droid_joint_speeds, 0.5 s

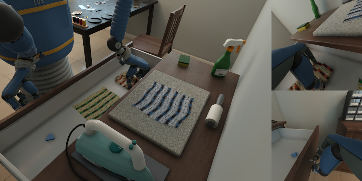R joints 82 7 26 133 52 99 70, 348 -310 41, 53 -4 -85, -6 -100 1, 10, tips 26 42 198, 32 85 199, 11 72 101, -19 69 90. L joints 103 3 23 101 66 57 -12, 636 222 25, 6 -4 -100, -57 -82 -1, 53, tips 26 -18 198, 27 -125 200, 11 -70 120, -18 -65 106. Torso joints 311. Camera 1048 -559 730, -36 66 -65, 84 54 8

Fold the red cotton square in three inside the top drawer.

[0.00, 0.00, 0.00, 0.00, 0.00, 0.00, 0.00, 1.00, 0.000, 0.000, 0.000, 0.000, 0.000, 0.000, 0.000, 0.000, 0.000, 0.000, 0.000, 0.000, 0.00, 0.03, 0.01, -0.02, 0.06, 0.00, 0.00, 0.58, 0.000, 0.018, 0.000, -0.001, -0.023, 0.000, 0.000, 0.000, 0.000, 0.000, 0.000, 0.000, 0.000]
